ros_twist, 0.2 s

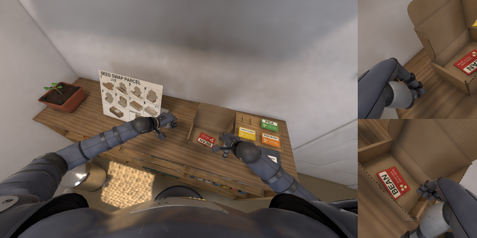R 364 -225 923, -6 1 -100, 100 -6 -6, 87, tips 15 -4 125, 21 98 126, 4 98 126, -13 98 122, -28 99 105. L 481 29 937, 8 -29 -95, -76 60 -25, 0, tips 12 -50 121, 21 -47 124, 5 -53 125, -13 -50 121, -28 -53 109. Base. Head 0 56. Camera 122 0 1547, 56 0 -83, 0 -100 0

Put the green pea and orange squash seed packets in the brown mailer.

right_twist: {linear: {x: -0.052, y: -0.162, z: 0.005}, angular: {x: 0.00, y: 0.04, z: 0.09}}
right_gripper: {position: 0.087}
right_thumb: {thumb_x: 0.000, thumb_y: 0.000, thumb_z: 0.000}
right_index: {index_x: 0.000, index_y: 0.000, index_z: 0.000}
right_middle: {middle_x: 0.000, middle_y: 0.000, middle_z: 0.000}
right_ring: {ring_x: 0.000, ring_y: 0.000, ring_z: 0.000}
right_little: {little_x: 0.000, little_y: 0.000, little_z: 0.000}
left_twist: {linear: {x: 0.000, y: 0.000, z: 0.000}, angular: {x: 0.00, y: 0.00, z: 0.00}}
left_gripper: {position: 0.000}
left_thumb: {thumb_x: 0.000, thumb_y: 0.000, thumb_z: 0.000}
left_index: {index_x: 0.000, index_y: 0.000, index_z: 0.000}
left_middle: {middle_x: 0.000, middle_y: 0.000, middle_z: 0.000}
left_ring: {ring_x: 0.000, ring_y: 0.000, ring_z: 0.000}
left_little: {little_x: 0.000, little_y: 0.000, little_z: 0.000}
cmd_vel: {linear: {x: 0.000, y: 0.000}, angular: {z: 0.00}}
head: {pan: 0.00, tilt: 0.00}
